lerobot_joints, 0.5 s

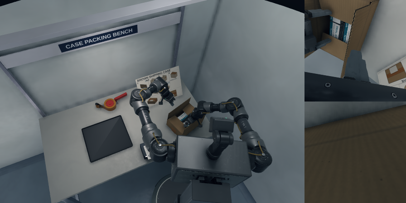R joints 82 -4 -125 76 -45 -7 125, 527 17 97, 15 15 -98, -72 69 0, 110. L joints 85 30 -101 74 -58 20 96, 601 181 229, -4 -44 -90, 65 67 -36, 0. Torso joints 857. Base. Camera -330 277 1649, 55 4 -83, 10 -100 2
{"right_j1.pos": 81.6, "right_j2.pos": -3.6, "right_j3.pos": -124.6, "right_j4.pos": 75.9, "right_j5.pos": -45.4, "right_j6.pos": -7.4, "right_j7.pos": 125.3, "right_grip.pos": 100, "left_j1.pos": 85.2, "left_j2.pos": 30.0, "left_j3.pos": -101.4, "left_j4.pos": 73.8, "left_j5.pos": -58.4, "left_j6.pos": 20.2, "left_j7.pos": 95.9, "left_grip.pos": 0, "t1.pos": 856.6, "forward.pos": 0.0, "left.pos": 0.0, "turn_left.pos": 0.0}

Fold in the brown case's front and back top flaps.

{"right_j1.pos": 81.2, "right_j2.pos": -3.7, "right_j3.pos": -124.8, "right_j4.pos": 75.1, "right_j5.pos": -45.1, "right_j6.pos": -7.2, "right_j7.pos": 124.9, "right_grip.pos": 100, "left_j1.pos": 79.4, "left_j2.pos": 26.8, "left_j3.pos": -102.4, "left_j4.pos": 75.4, "left_j5.pos": -53.5, "left_j6.pos": 15.0, "left_j7.pos": 99.1, "left_grip.pos": 0, "t1.pos": 857.1, "forward.pos": 0.0, "left.pos": 0.0, "turn_left.pos": 0.0}
